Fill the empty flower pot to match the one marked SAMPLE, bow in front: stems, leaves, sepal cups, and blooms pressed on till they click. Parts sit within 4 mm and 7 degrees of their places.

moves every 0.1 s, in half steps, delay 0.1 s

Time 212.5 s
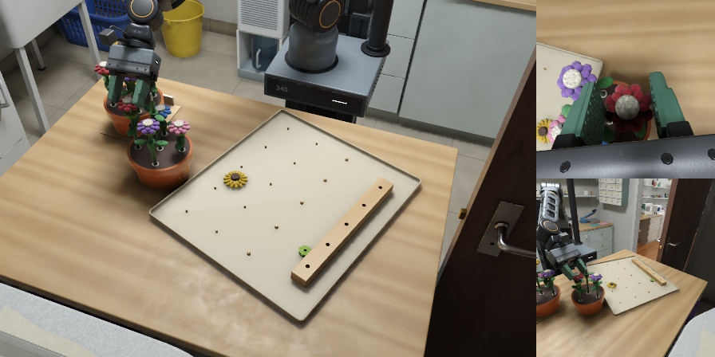C546 R424668474482563424403500523044e496607561

R500514500
R500512500
R500512500
hold
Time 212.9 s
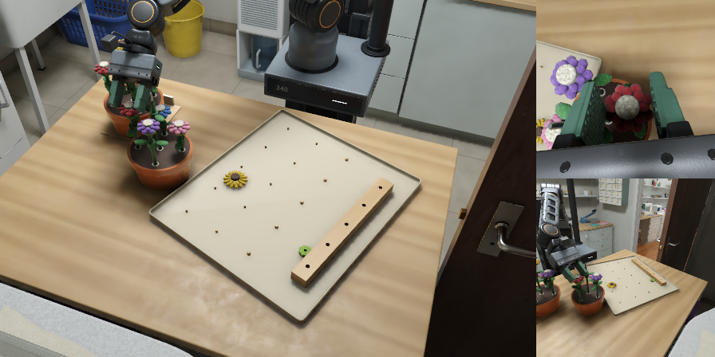C546 R425671474482563424403500523044e496608560

hold
R500504500
hold
R500506500503500499500
R498514499
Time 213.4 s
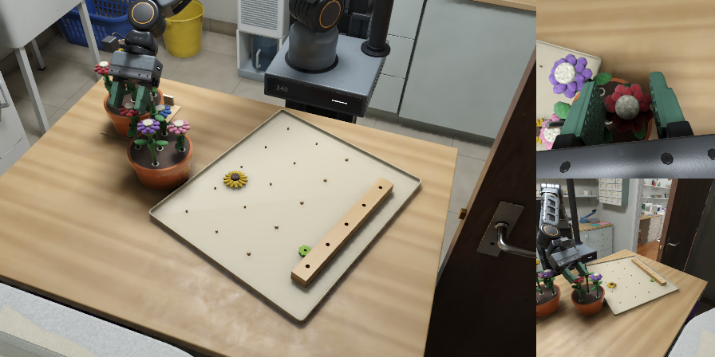C546 R425671474482563424403500523044e496608560

R498522499
R500528500
R501534498
hold
